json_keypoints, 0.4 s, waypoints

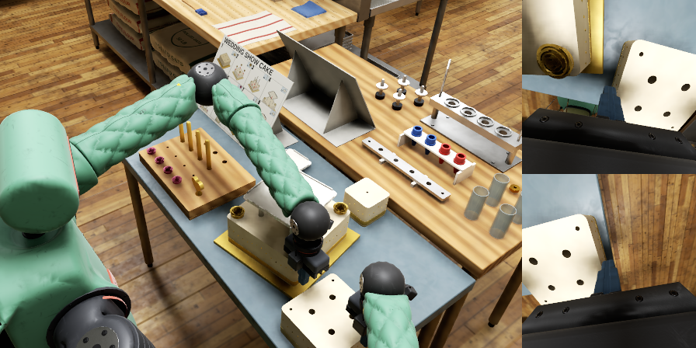R 577 -398 118, 0 1 -100, 3 -100 -1, 0. L 569 -187 118, 0 0 -100, 3 -100 0, 0. Base. Camera 16 -749 1151, 45 60 -66, 81 -59 1
{"right": {"points": [576.1, -399.1, 238.1, 576.2, -388.4, 118.2, 576.9, -408.4, 118.1]}, "left": {"points": [569.6, -187.0, 237.8, 569.7, -196.8, 117.8, 569.1, -176.8, 117.8]}, "base": [0.0, 0.0, 0.000]}

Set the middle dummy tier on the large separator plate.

{"right": {"points": [576.1, -398.8, 203.5, 576.1, -388.1, 83.6, 576.8, -408.1, 83.5]}, "left": {"points": [569.5, -187.0, 211.4, 569.5, -196.8, 91.3, 568.9, -176.8, 91.4]}}
